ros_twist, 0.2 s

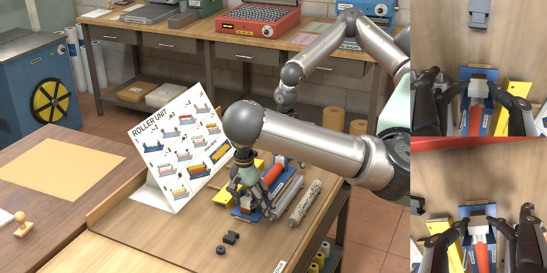R 486 -148 923, -1 3 -100, -100 1 1, 27, tips 0 -24 144, 23 85 143, 0 21 145, -23 78 145. L 486 148 924, -1 -3 -100, 100 1 -1, 27, tips 0 23 144, 23 -77 145, 0 -22 146, -23 -79 145. Base. Camera -54 1201 1825, 47 -73 -49, -86 -51 -5

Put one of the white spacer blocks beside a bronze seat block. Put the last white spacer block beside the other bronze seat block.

right_twist: {linear: {x: 0.000, y: 0.000, z: 0.000}, angular: {x: 0.00, y: 0.00, z: 0.00}}
right_gripper: {position: 0.021}
right_thumb: {thumb_x: 0.000, thumb_y: -0.134, thumb_z: 0.057}
right_index: {index_x: 0.000, index_y: -0.009, index_z: 0.008}
right_middle: {middle_x: 0.000, middle_y: 0.183, middle_z: 0.110}
right_ring: {ring_x: 0.000, ring_y: 0.000, ring_z: 0.000}
left_twist: {linear: {x: 0.000, y: 0.000, z: 0.000}, angular: {x: 0.00, y: 0.00, z: 0.00}}
left_gripper: {position: 0.021}
left_thumb: {thumb_x: 0.000, thumb_y: 0.131, thumb_z: 0.057}
left_index: {index_x: 0.000, index_y: 0.000, index_z: 0.000}
left_middle: {middle_x: 0.000, middle_y: -0.193, middle_z: 0.115}
left_ring: {ring_x: 0.000, ring_y: 0.000, ring_z: 0.000}
cmd_vel: {linear: {x: 0.000, y: 0.000}, angular: {z: 0.00}}
